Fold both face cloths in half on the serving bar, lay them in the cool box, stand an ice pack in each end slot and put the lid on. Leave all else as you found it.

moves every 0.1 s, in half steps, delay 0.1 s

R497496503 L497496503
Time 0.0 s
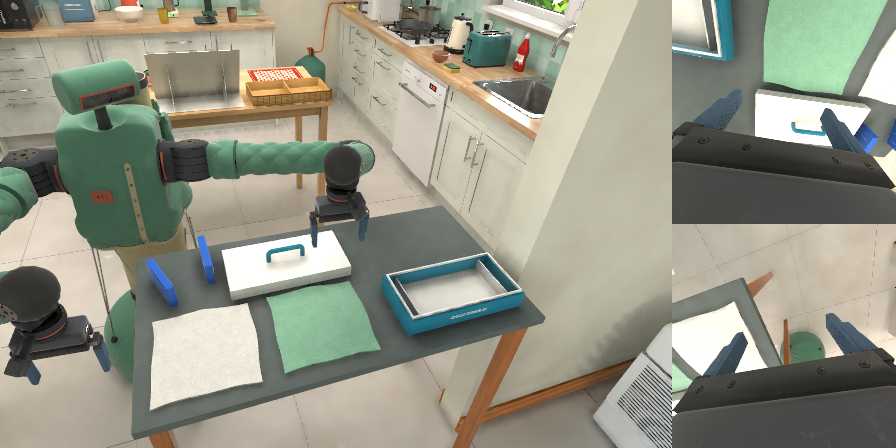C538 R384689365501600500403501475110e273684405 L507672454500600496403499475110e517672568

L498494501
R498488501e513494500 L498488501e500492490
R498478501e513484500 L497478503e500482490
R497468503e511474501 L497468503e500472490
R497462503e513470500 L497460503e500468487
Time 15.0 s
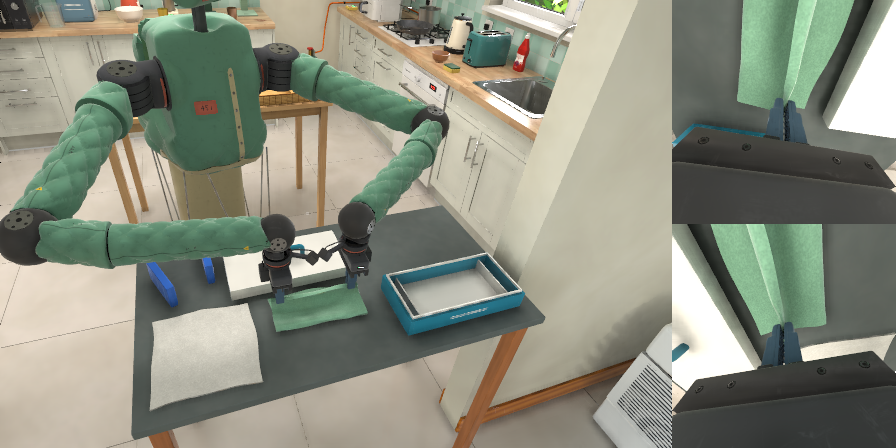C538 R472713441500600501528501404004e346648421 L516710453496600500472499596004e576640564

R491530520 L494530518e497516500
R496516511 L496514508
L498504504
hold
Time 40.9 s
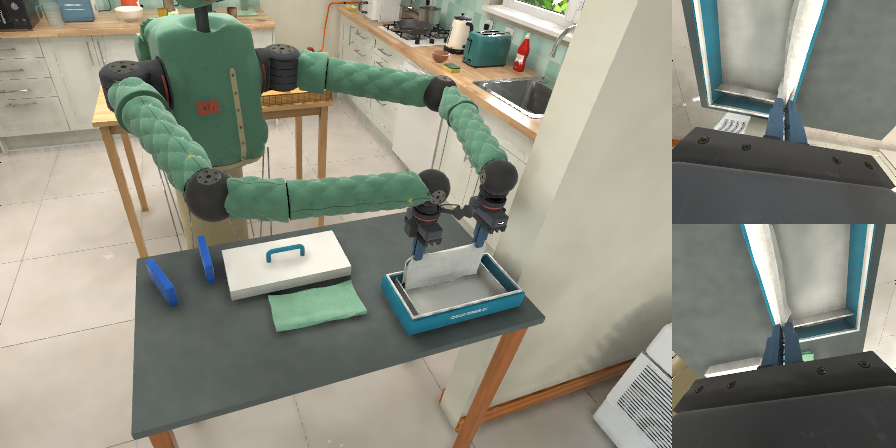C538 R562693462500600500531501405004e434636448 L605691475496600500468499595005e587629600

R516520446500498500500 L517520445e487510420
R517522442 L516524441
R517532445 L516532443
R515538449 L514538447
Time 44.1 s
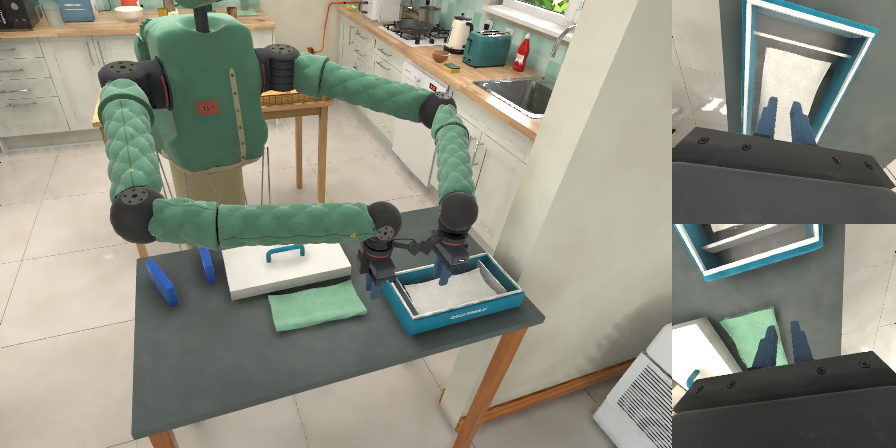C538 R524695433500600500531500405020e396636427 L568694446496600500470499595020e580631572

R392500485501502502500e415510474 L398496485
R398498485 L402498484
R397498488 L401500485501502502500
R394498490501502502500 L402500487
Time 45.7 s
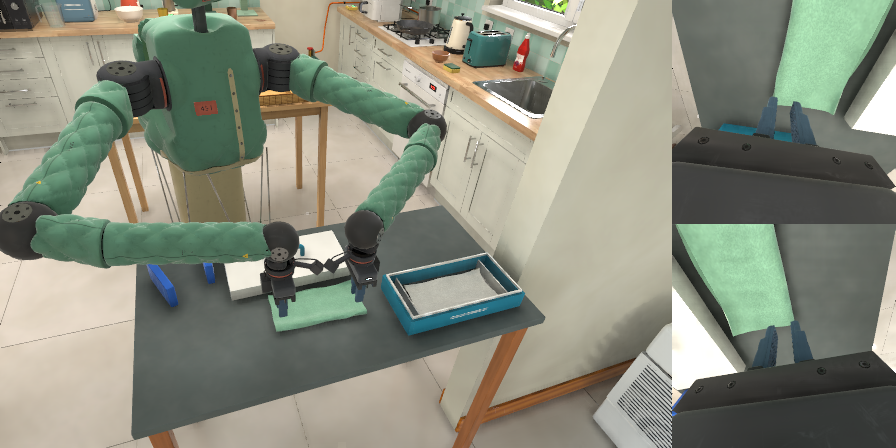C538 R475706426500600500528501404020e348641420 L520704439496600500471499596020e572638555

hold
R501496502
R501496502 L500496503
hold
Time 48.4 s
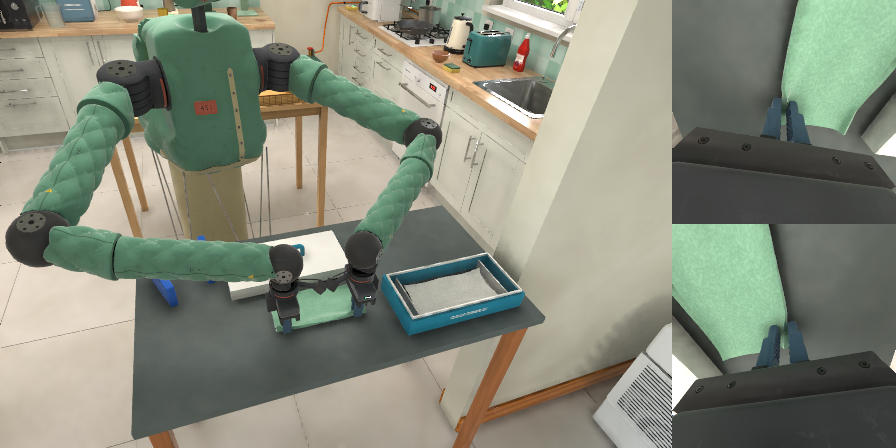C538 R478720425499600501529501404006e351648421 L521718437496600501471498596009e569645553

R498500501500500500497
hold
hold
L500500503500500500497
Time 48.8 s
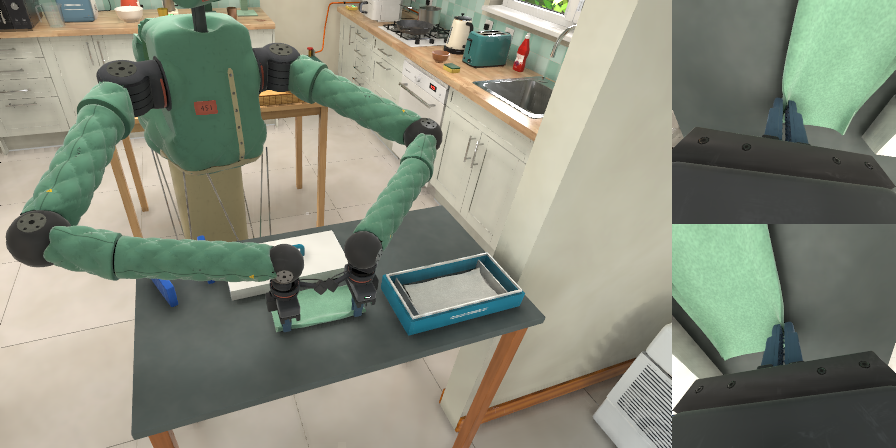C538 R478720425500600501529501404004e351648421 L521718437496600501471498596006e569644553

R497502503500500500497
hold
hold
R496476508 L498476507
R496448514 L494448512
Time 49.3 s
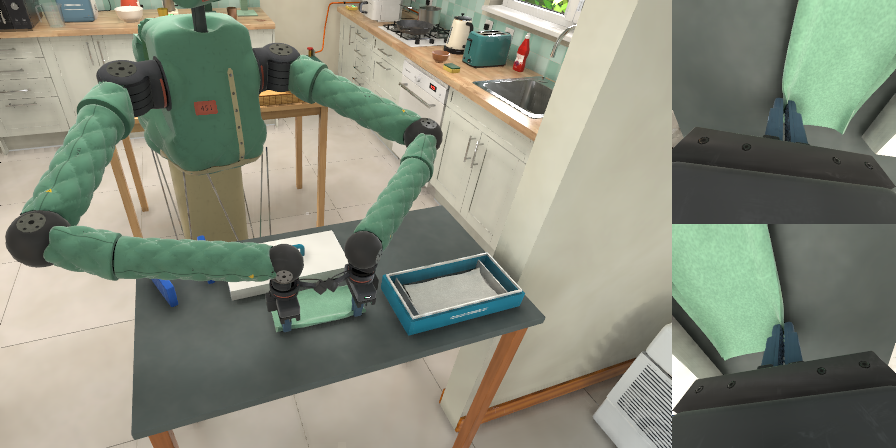C538 R478719425500600501529501404004e351647421 L521717437496600501471498596005e570644553

R495422519 L494420518
R493408523e505464493 L493406523e509462505
R494398521e507458492 L495398522e508456504
R495398519e511460494 L497398518e506460501
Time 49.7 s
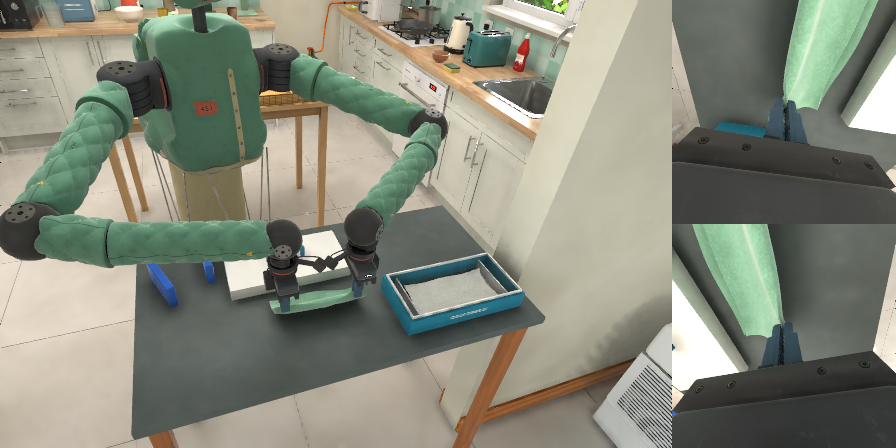C538 R477700429500600500529500404004e349639419 L520698441496600500471499596005e573635557

R504400520e519462495 L504398517e507464505
R515400521e530462496 L515398519e509462511
R533410525e550466498 L535406521e511462517
R551420525 L552414522e511468520
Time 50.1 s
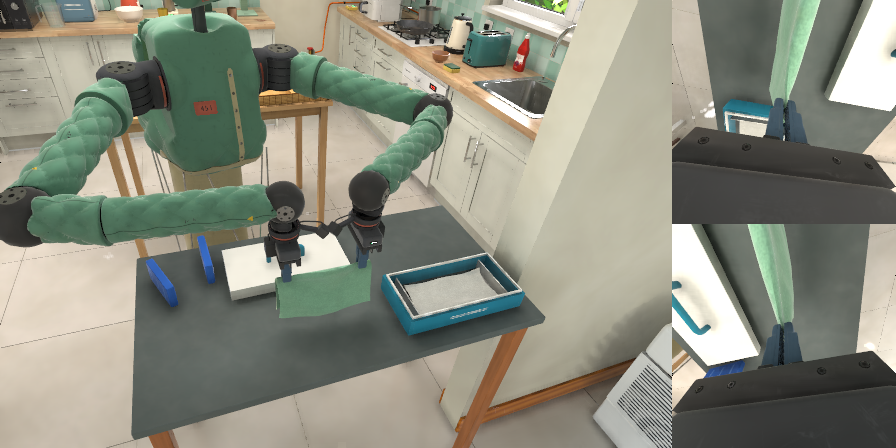C538 R480680434500600501529501404004e354629418 L524677445496600500471499596005e576625561

R571444527 L574442528500498500500e516480536
R588470532 L588472532e516494539
R597488537 L596490536e518500547
R598494539 L597496537e515504544
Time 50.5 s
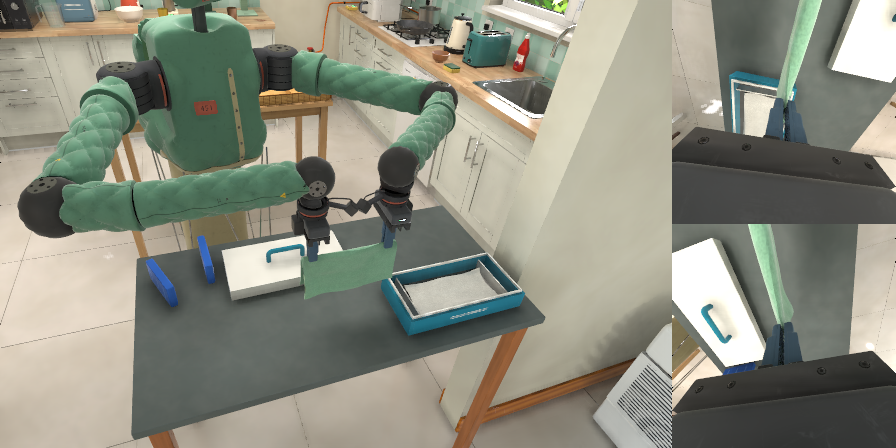C538 R499672440499600501529501404004e373625420 L542669451496600500470499596005e581621572

R594498540499498498500 L594498537500498500500e513508541
R596496538 L596498536e512506540
R593496535 L593498532e509502534
R595496534 L593498532
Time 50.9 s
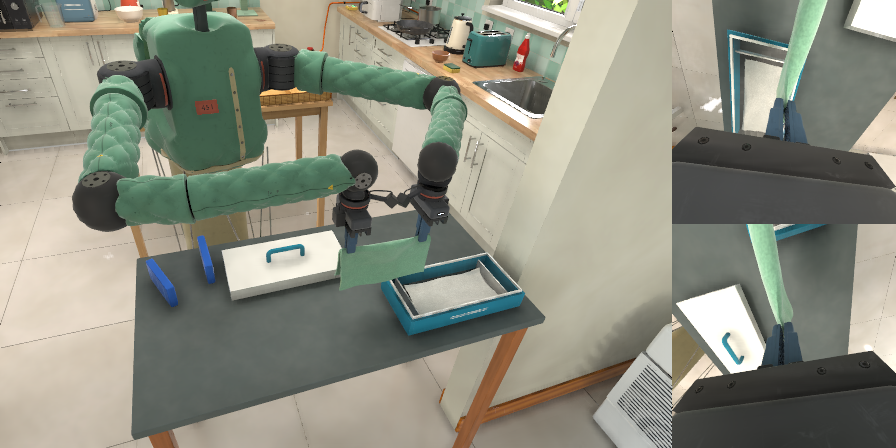C538 R520672448499600501530501405004e394625425 L564670459495600500470498595005e585621584

R596496533 L597496534
R596496530499498498500e604498549 L597498537499498498500
R595498531e604498555 L596500538
R593496532e606496561 L596496536502498499500
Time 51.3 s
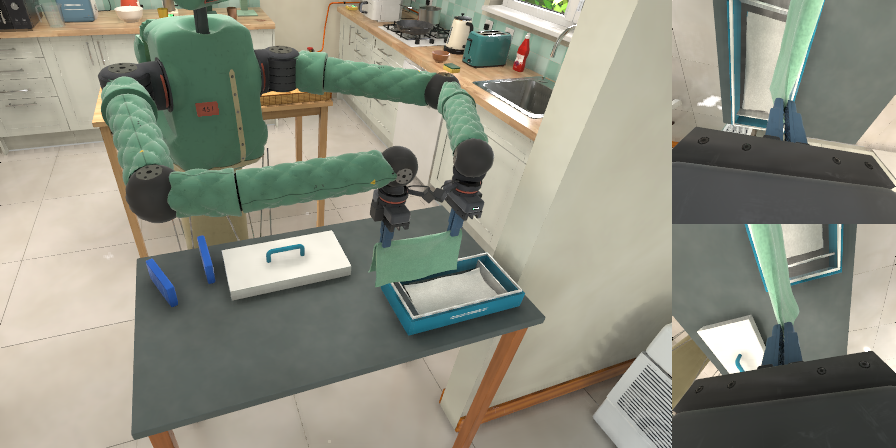C538 R542672454499600501531501405004e415623434 L586670466496600500469499595005e587621594

R595498534 L595496534502498499500
R587500528499498498500 L584500530
R559516519 L559512522
R529528510 L529524510
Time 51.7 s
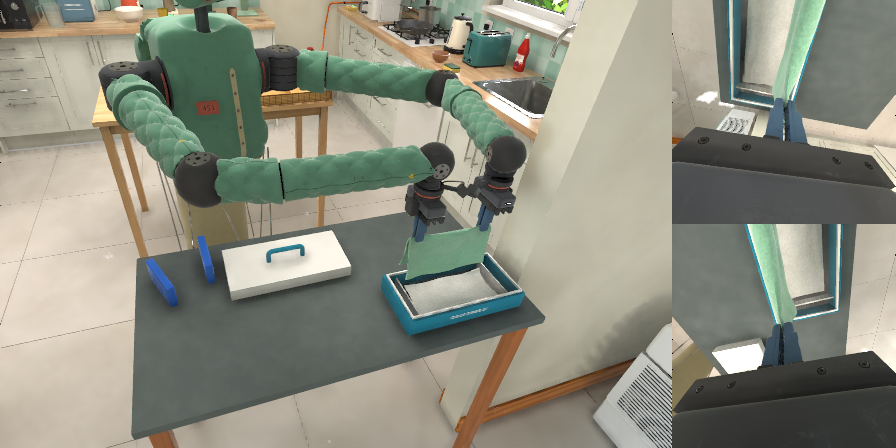C538 R561673461499600500532501405004e433623446 L604671472495600500468498595005e587622599

R504520502 L506518501
hold
hold
hold
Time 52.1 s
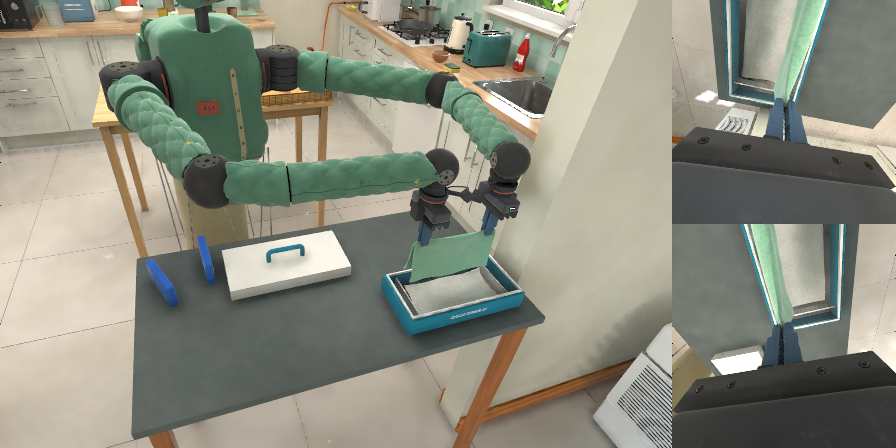C538 R562676461500600500532500405004e434625447 L606674472496600500468498595005e587623599

hold
L498498501
L496498501
R494498499
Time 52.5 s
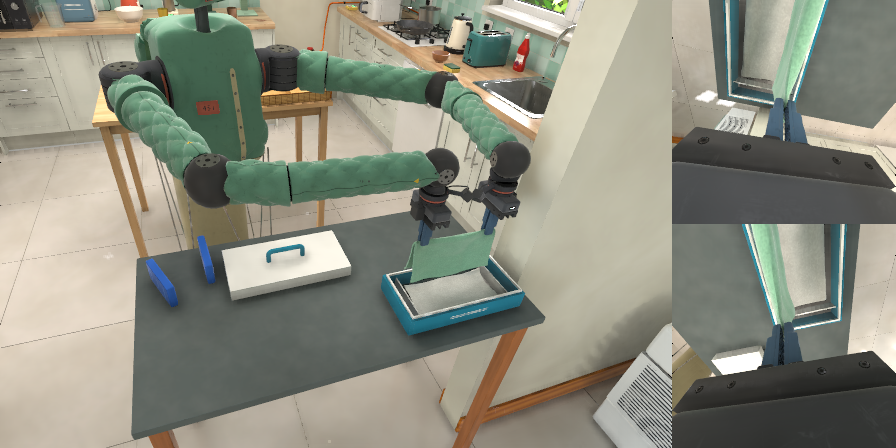C538 R562676461499600500532500405004e434625447 L606674473496600500468498595005e587623599

L494496499
hold
hold
R497496503
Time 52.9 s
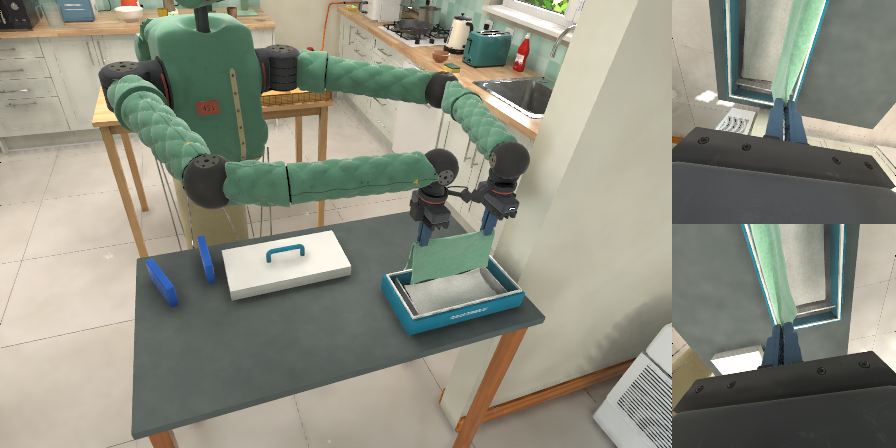C538 R562677461499600500532500405004e434625447 L605674472496600500468498595005e587623599

hold
hold
hold
hold
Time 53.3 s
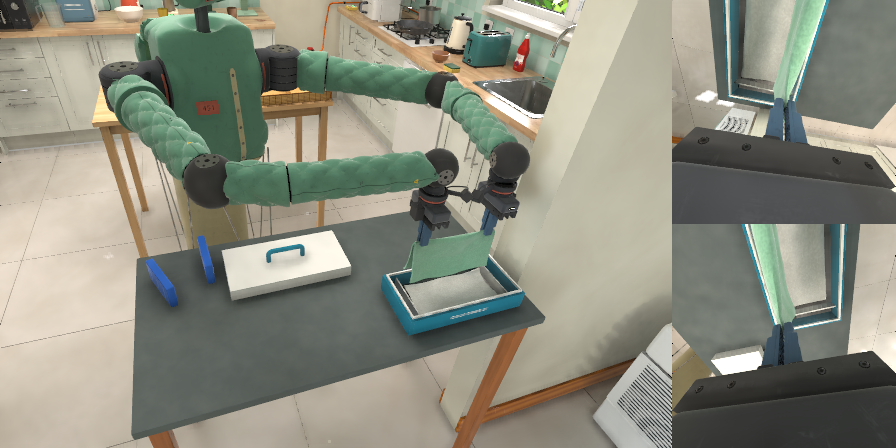C538 R562677461499600500532500405004e434625447 L606675473496600500468498595005e587623599

hold
hold
hold
hold
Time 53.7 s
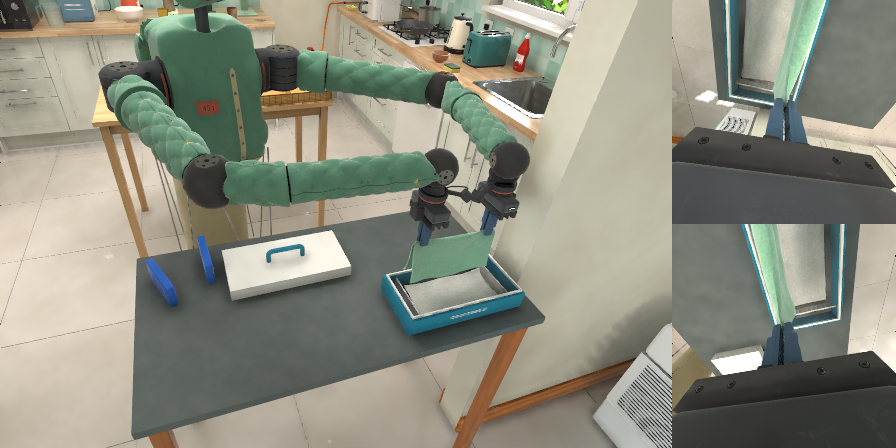C538 R562677461499600500532500405004e434625447 L605675473496600500468498595005e587623599

hold
hold
R496512501 L495510504
R495530504 L495526509e498512491
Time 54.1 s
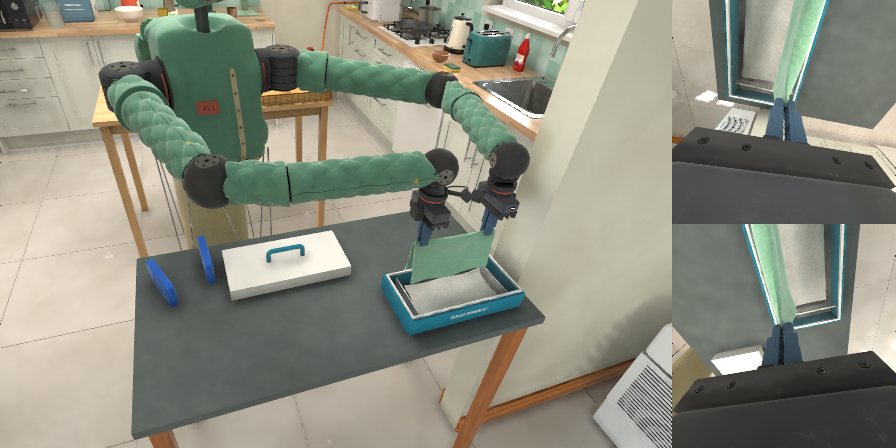C538 R562678461499600500532500405004e434626447 L605676473496600500468498595005e587623599

R493540511e514528514 L493536516
R490540516e513528513 L490536523
R491536515e510526512 L491536520
R494534505 L493534508
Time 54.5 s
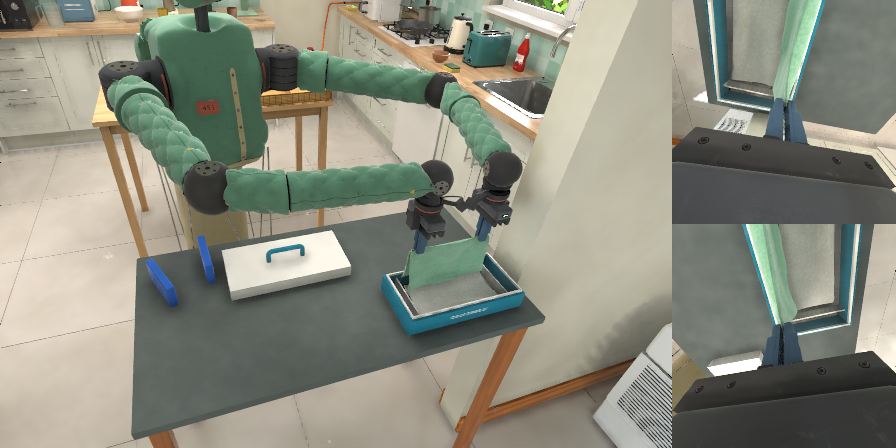C538 R561687463500600500532500405004e433630446 L604684477496600500468499595005e588625603

R502528483 L503528485
R510524458 L511522463
R516522446 L515520449
R514522445 L517520445
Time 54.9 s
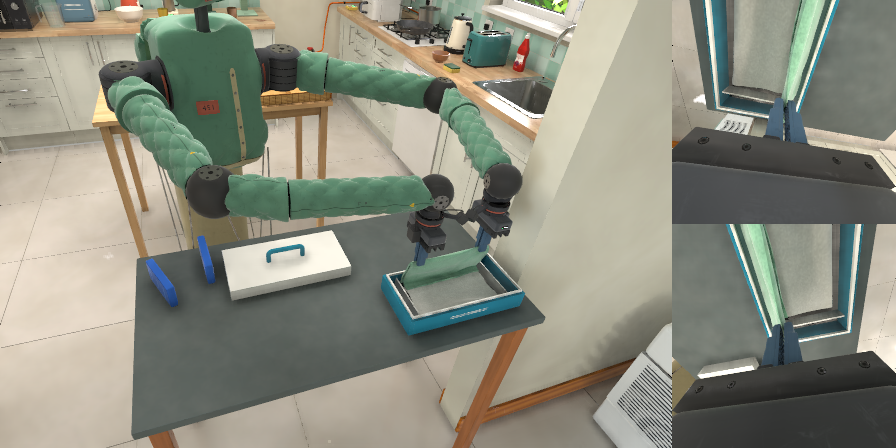C538 R563693456499600501532501405004e435633448 L607691469495600501468498595005e586628595

R514526445 L518524446
R517532448 L517530448
R516538453e548520546 L515536455
R513542459e545516546 L511540460
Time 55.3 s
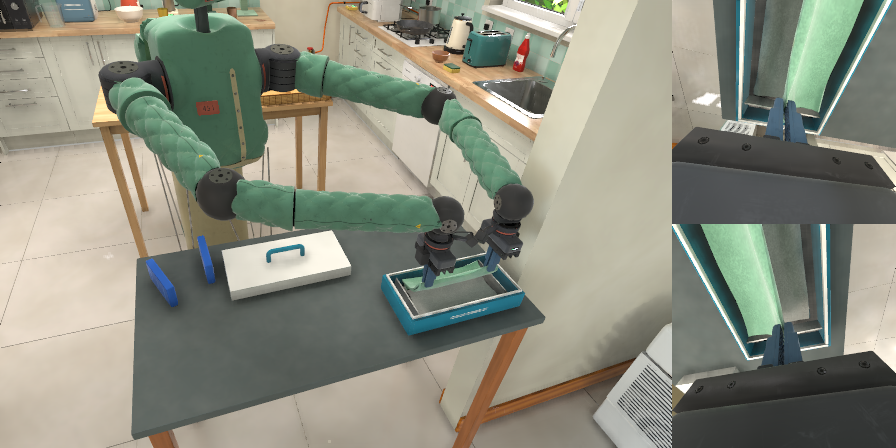C538 R568701444499600501532501405004e439636453 L611698458496600501468498595005e583632583

R507542471e544522544 L506544469
R504540479 L504542479
R500534487 L501534486
R498526494 L501526494e485516463
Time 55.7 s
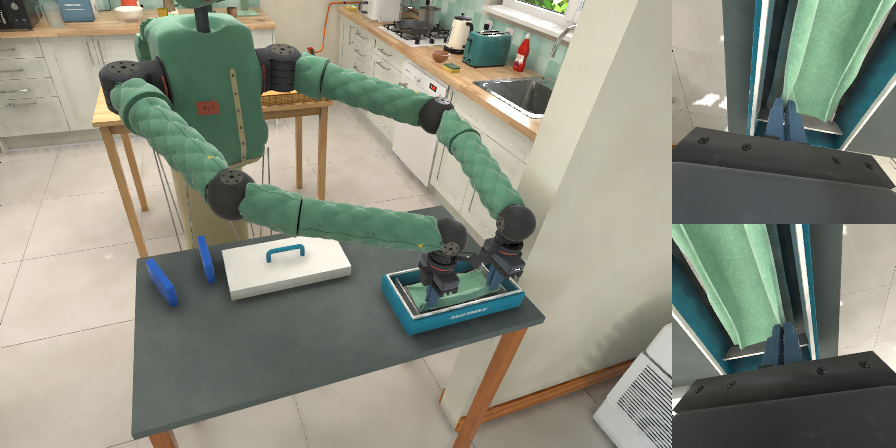C538 R569711439499600500532501405004e442640456 L612708453496600500468498595005e581636576

R499512498 L499512498e488510469
L497498500
L496496501
hold
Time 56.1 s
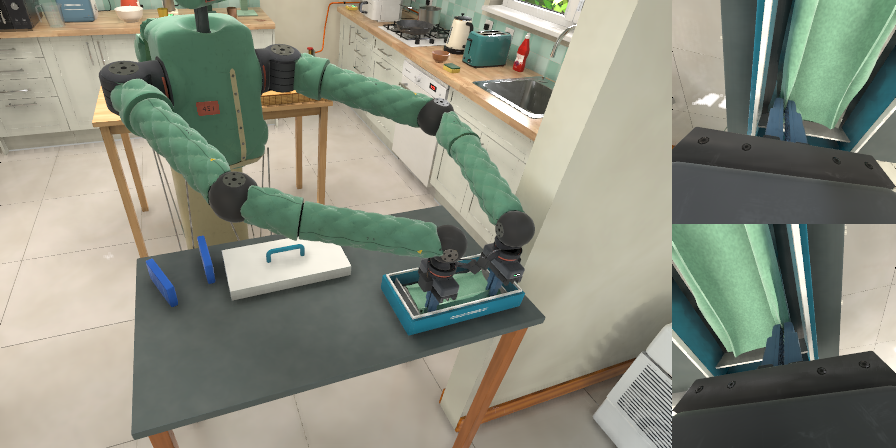C538 R570713438499600500532500405004e443641457 L613710452496600500468498595005e581636575

hold
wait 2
L497494503
hold
hold
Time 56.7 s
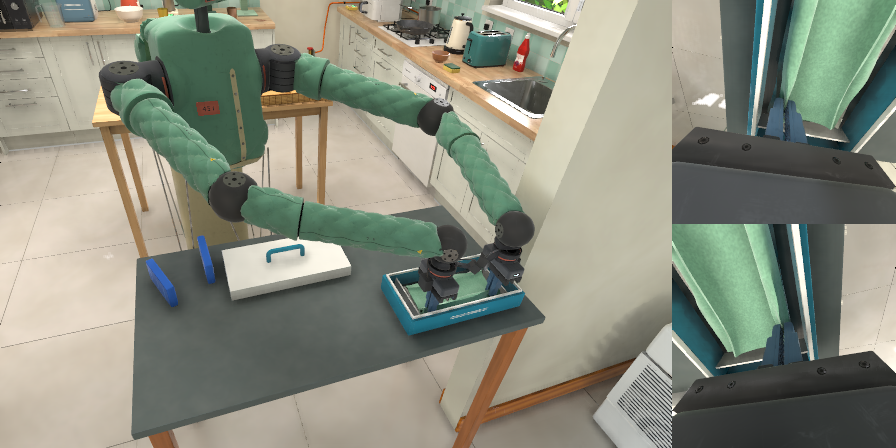C538 R570713438499600500532500405004e443641457 L613710452496600500468498595005e581636575

hold
R496496501500500500516 L497496500500500500515
hold
hold
hold
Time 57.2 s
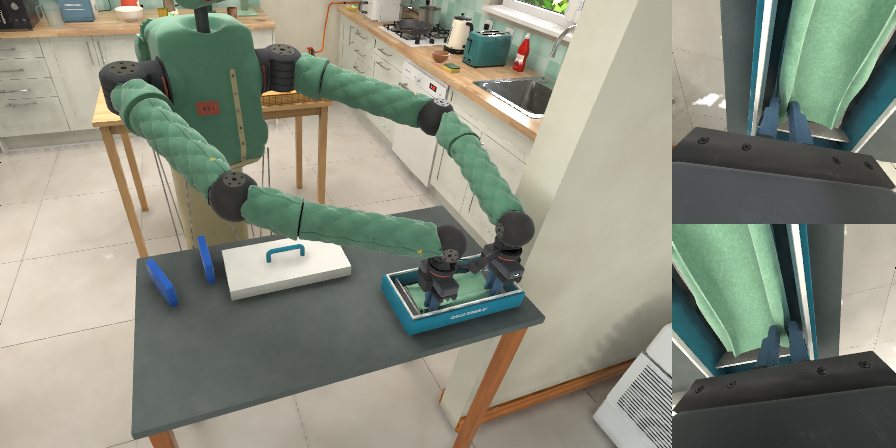C538 R570713438499600500532500405020e443641457 L613710452496600500468498595020e581636575

R497482503 L497482503
R497460503 L497460503
R494432502 L498434501
R490412503 L496412501
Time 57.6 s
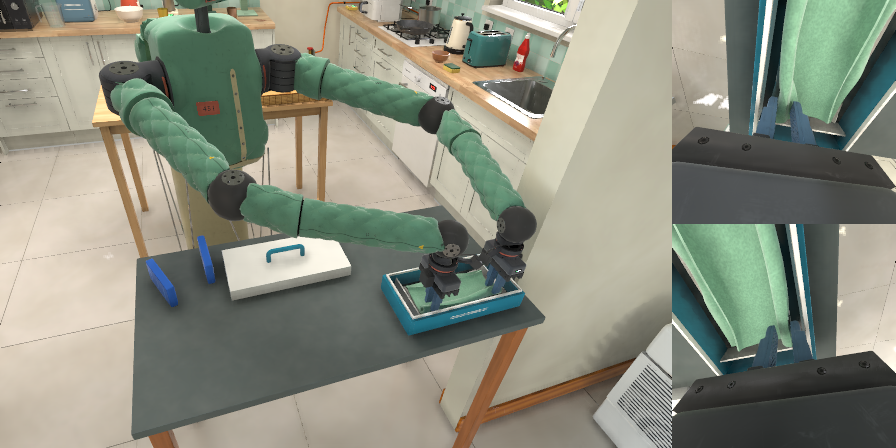C538 R570705438499600500532500405020e442638455 L613703452496600500468498595020e581634576

R471414506502504499500e493464488 L475412505500494500500
R438434506502512499500e464480462 L441434509500486500500
R411462505500516500500e437500448 L412462509500480500500
R397484506500520500500e423510444 L394484509500476500500
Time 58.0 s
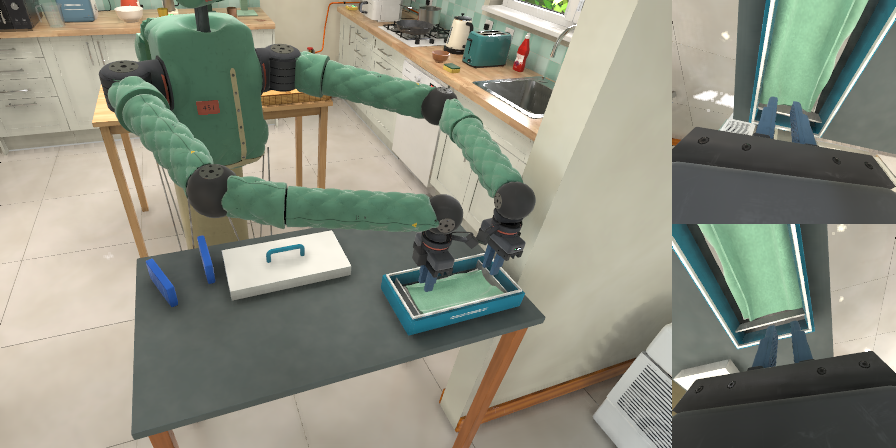C538 R558691440500600500525500403020e429631443 L602689454496600499460499592020e583628581

R391496506501522502500 L389496510501474502500e499510498
R388498508501522502500 L388498511501474502500e498508494
R389496510503520500500 L391498511500474500500e497508490
R388496511503520500500 L390500514500474500500
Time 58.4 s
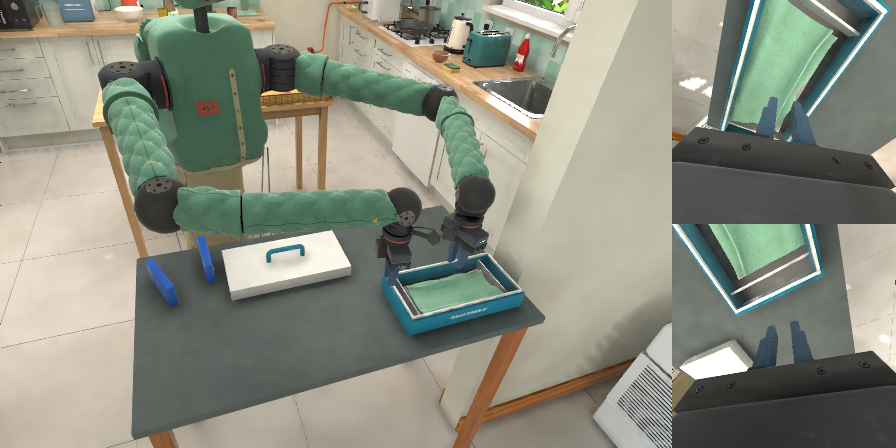C538 R536691441500600500510500400020e407633431 L579689456497600499443499582020e584629584

R388494511501522502500 L388496514501474502500
R385498511501522502500 L386496512501474502500
R385500508501520502500 L388498511501474502500
R383500508501520502500e409512476 L388500511501474502500e491510474
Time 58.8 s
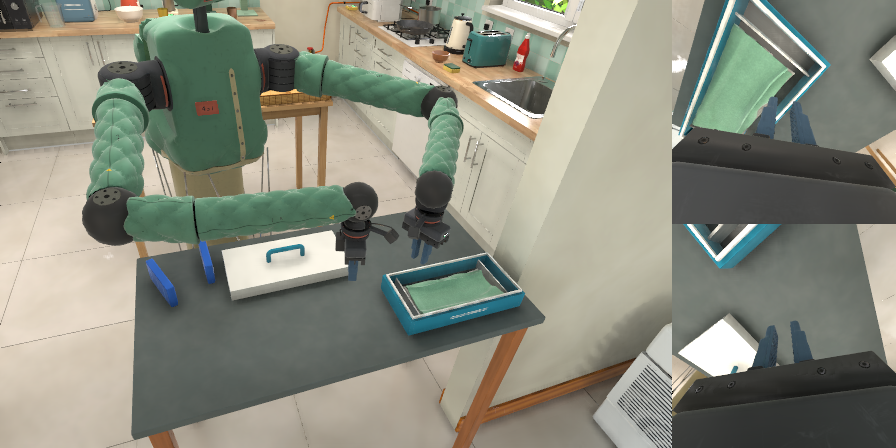C538 R512690443501600500494500400020e384635423 L555688459497600498428499569020e584631583

R387498510501522502500e410506481 L392498510500476500500
R384498509501522502500 L389496510500476500500
R385498511501520502500 L391496511501474502500
R389500513501520502500 L392494513500474503500
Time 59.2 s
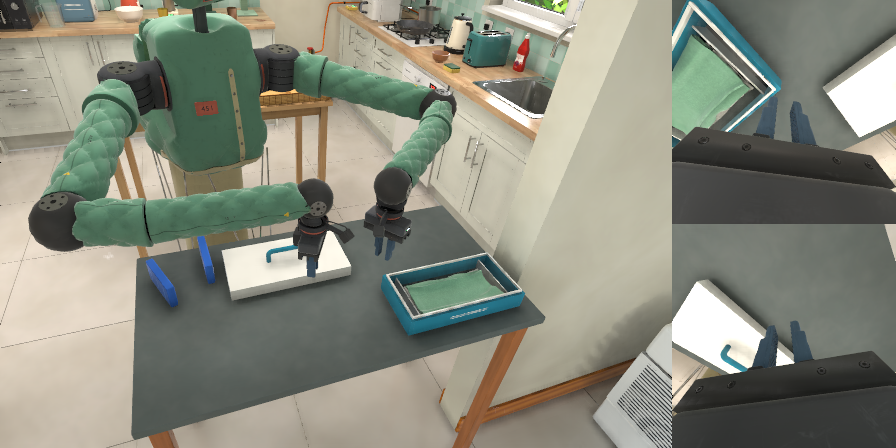C538 R488690445500600500478500402020e362635419 L532688461497600498416499554020e582632578

R392500510501522502500 L389494513498476501500e483512454
R392500510501522502500 L389496513500474500500e481510448
R391498509502522499500 L389496513501474502500e479512445
R387498510502520499500 L389496515501476502500
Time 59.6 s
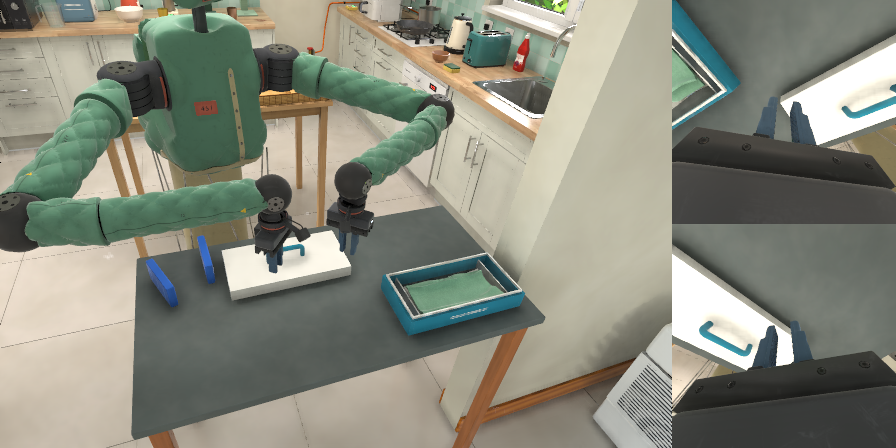C538 R465690447501600500463500407020e339636419 L508688464498600497407499537020e579633569

R387496510501520502500 L389496515500476500500
R388496511501522502500e400492517 L392498516500474500500
R389498510501522502500 L393498514501474502500
R392498510501520502500 L393498514501474502500
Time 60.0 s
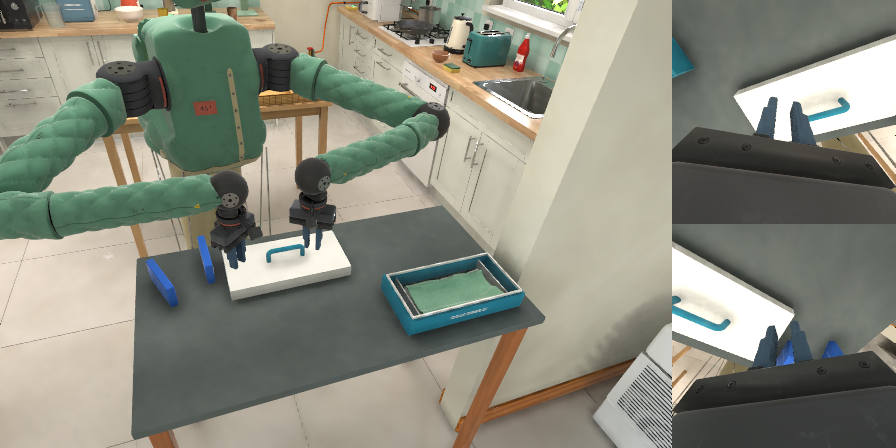C538 R441689448501600500449501414020e314634423 L485688467498600497402499518020e573636557

R397500509501520502500 L396498515500476500500e463514435
R397498509500522500500 L395496516500476500500e457514432
R397496509498520501500 L393492517500474500500e452516428
R394496509498520501500 L390494517498474501500e450518429
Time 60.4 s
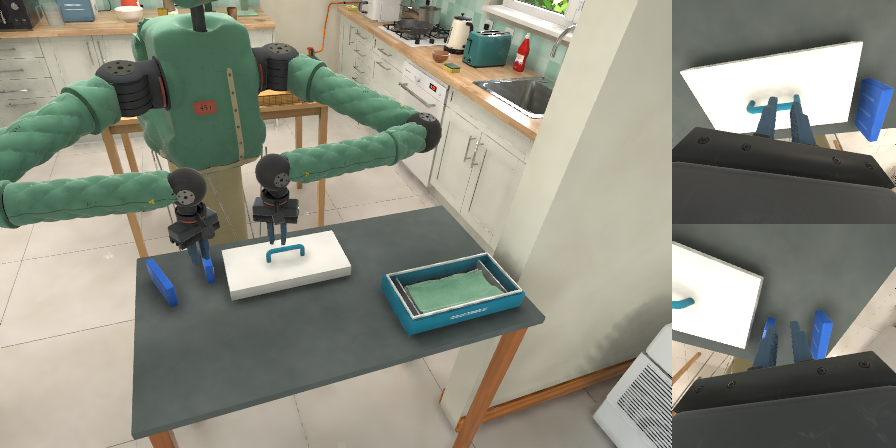C538 R418690450501600500436501423020e290632432 L461687470499600497400499499020e564639542

R395498510501520502500 L395496516498476501500e446518430
R392500513501522502500 L396498518501474502500e440520430
R415510512500516500500 L397498516501474502500
R449526508500510500500 L396496515500476500500
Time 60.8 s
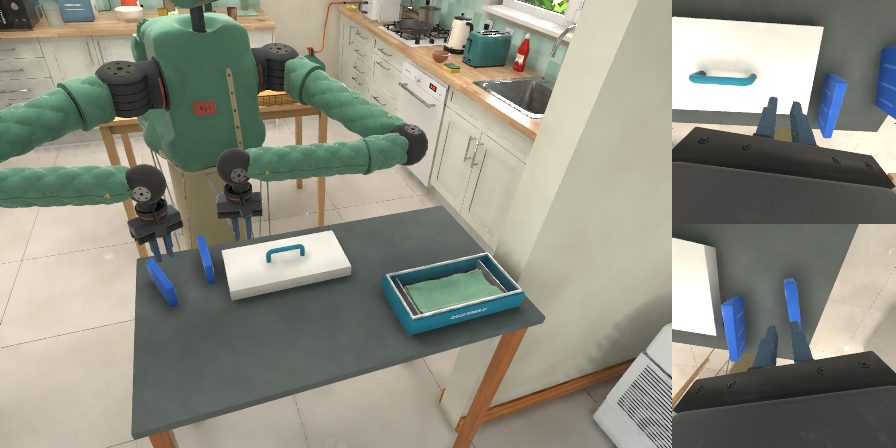C538 R396691451501600500426501433020e268629446 L438687473500600496402499480020e551642527

R481528505 L398498514500476500500
R497516503 L398502514498474501500
L416512511498480501500
L449526508498488501500
